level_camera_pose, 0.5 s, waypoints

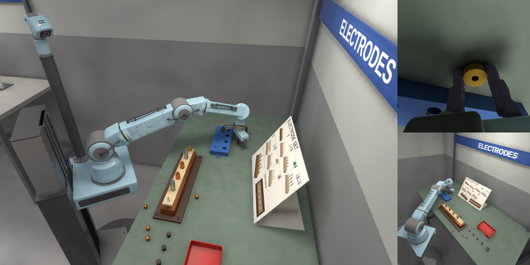R 212 859 1167, 0 100 0, 30 0 -95, 28. Base. Camera 1734, -1 56 83, 100 1 0
R553715542500600500530500405028 B500500500

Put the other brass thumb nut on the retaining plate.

R532692513500600501566501425001
